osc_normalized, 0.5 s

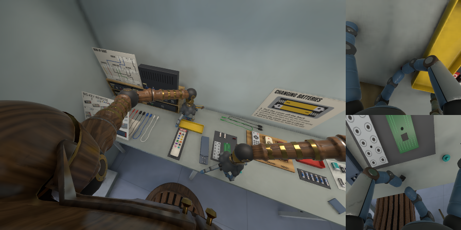R 397 -216 38, 0 0 -100, -87 -50 0, 16, tips 0 -18 162, 146 0 157, 0 18 163, -146 0 158. L 731 117 12, 0 0 -100, -46 -89 0, 1, tips 0 10 163, 130 0 169, 0 -10 164, -130 0 169. Base. Head 20 52. Camera 109 25 840, 58 21 -79, 34 -94 0

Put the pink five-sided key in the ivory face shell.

[0.000, 0.000, 0.000, 0.000, 0.000, 0.000, 0.84, 0.000, 0.000, 0.000, 0.000, 0.000, 0.000, 0.000, 0.000, 0.000, 0.000, 0.000, 0.000, 0.000, 0.004, 0.114, 0.000, 0.000, 0.000, 1.00, 0.000, 0.000, 0.000, 0.009, 0.000, -0.004, 0.000, 0.000, 0.000, -0.011, 0.000, -0.001, 0.000, 0.000, 0.000, 0.000, 0.000]
